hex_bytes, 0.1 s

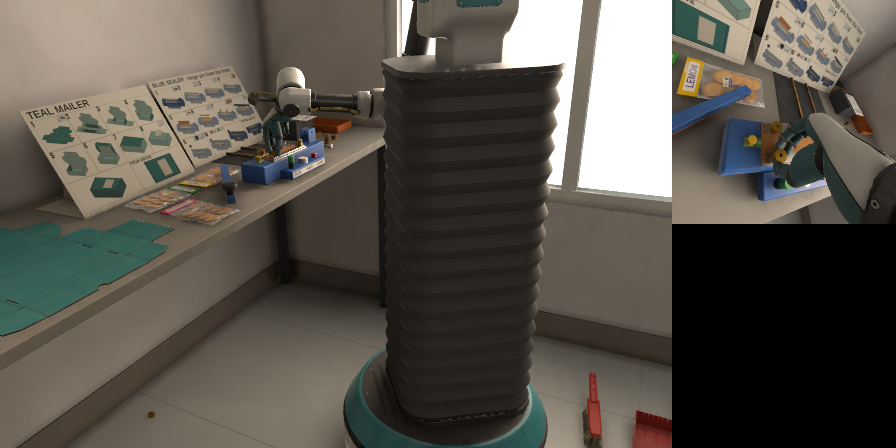R -194 412 1571, 0 100 -1, -50 1 87, 15, tips 14 32 124, 24 63 124, 6 61 124, -10 41 57, -22 41 51. Base. Camera 1277, -2 38 92, 100 5 0

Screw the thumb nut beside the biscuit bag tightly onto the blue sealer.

800800800804801A7FFFF7FD7C3819800800800801817807800800800800800800800800800
